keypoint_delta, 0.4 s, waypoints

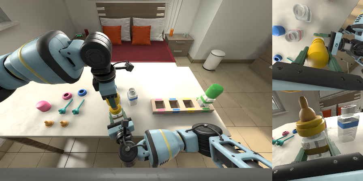R -104 459 248, -37 17 91, 93 0 37, 51. L -98 324 238, 0 100 0, 26 0 -96, 55. Base. Head 0 49. Camera 512, 0 75 66, 100 0 0

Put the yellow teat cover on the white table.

R500500500510500504490500496 L504490541480499509522500491 B500500500
